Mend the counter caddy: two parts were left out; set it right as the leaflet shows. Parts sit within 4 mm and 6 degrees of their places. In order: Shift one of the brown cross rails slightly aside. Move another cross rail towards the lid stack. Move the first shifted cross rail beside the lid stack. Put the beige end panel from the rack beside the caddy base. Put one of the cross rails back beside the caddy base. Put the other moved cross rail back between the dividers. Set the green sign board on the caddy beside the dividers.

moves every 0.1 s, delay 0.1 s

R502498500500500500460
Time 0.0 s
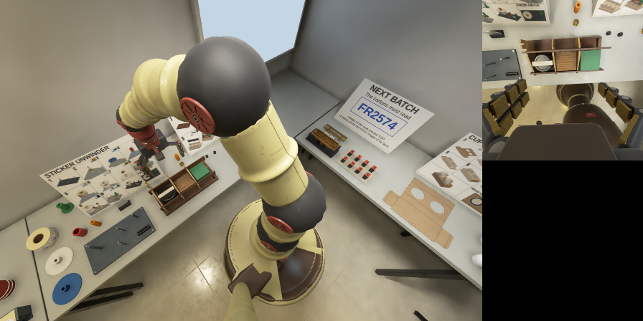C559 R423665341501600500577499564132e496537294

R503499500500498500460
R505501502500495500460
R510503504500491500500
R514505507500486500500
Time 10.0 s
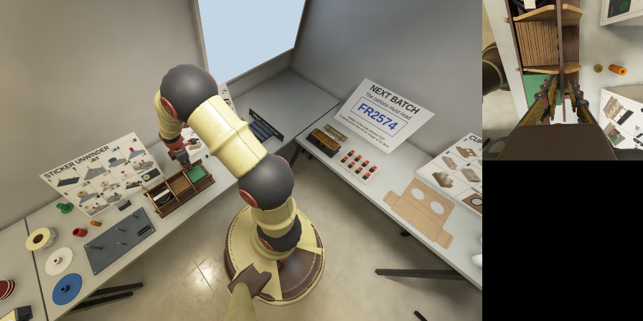C559 R428713364500600499437500578022e476560321

hold
hold
R501498500500500500478
hold
hold
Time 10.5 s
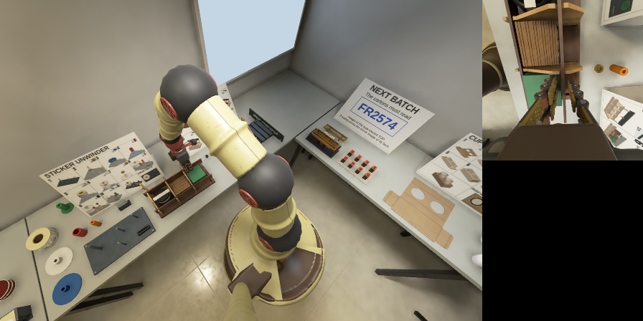C559 R428713364499600499437500578022e476561321

hold
R501498500
hold
hold
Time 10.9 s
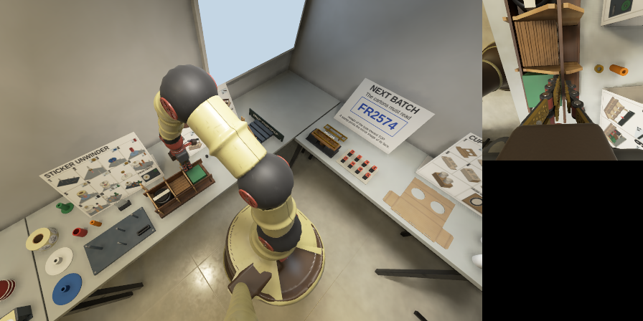C559 R428713364500600499437500578005e476561321

hold
hold
hold
R501495500
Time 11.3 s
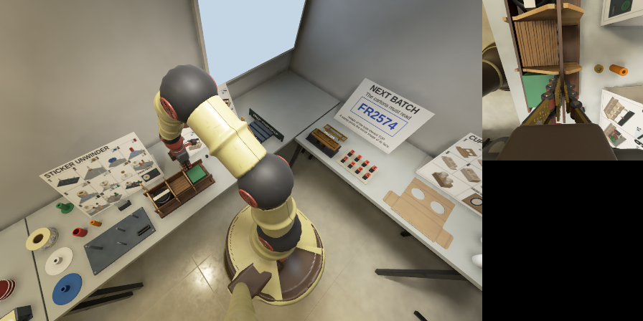C559 R428713364500600499437500578005e476561321

R501489500
R502480500
R502473500
R500474498
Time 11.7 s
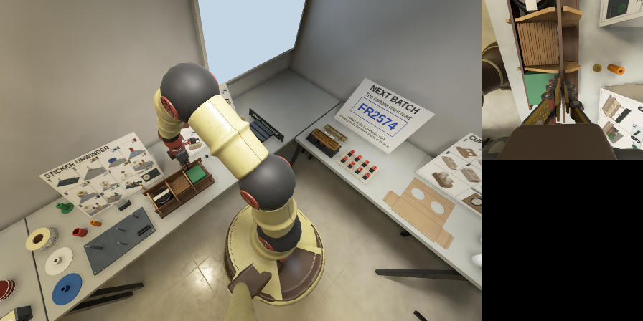C559 R428708364499600500437500578004e479556318

R496482495
R489491491
R482495485
R480498482
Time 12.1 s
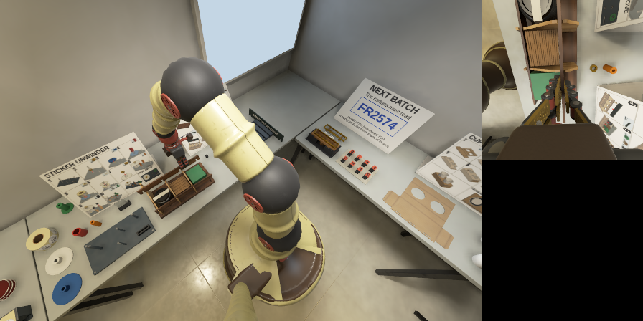C559 R424702361500600500437500578004e478555315

R481499483
R487503488
R494509495
R500513499
